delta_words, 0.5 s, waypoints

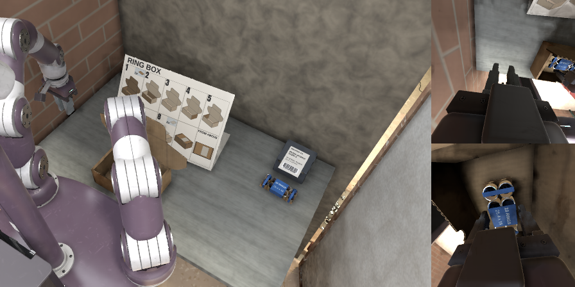R -183 1154 718, 0 100 0, 50 0 87, 66. L -409 992 872, 0 100 -1, 87 0 -50, 21. Base. Camera 2056, 7 79 60, 100 -9 0

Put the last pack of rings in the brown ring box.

R right 11 up 76 near 7 L right 0 tipaway 0
